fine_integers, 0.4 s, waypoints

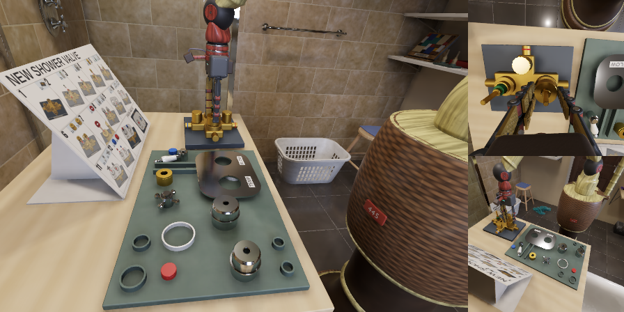R 514 -408 98, 1 -1 -100, -4 100 -1, 44. Camera 631 310 372, -23 -83 -51, -97 22 8
51368,-40819,9755,-700,31313,-107,4440

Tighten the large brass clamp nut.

51362,-40816,9765,2537,31237,-107,6757
